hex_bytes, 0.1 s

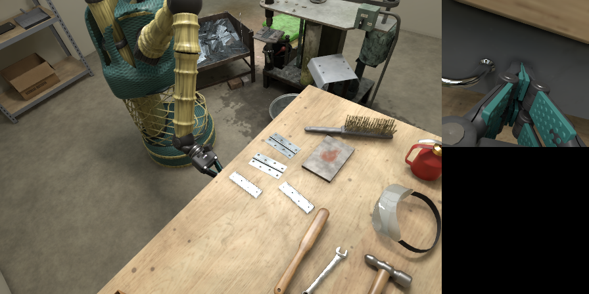R -90 874 549, 69 35 -64, -68 0 -73, 0. Camera 1673, -10 77 63, 99 13 0

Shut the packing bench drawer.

80D80A848800800800FFF
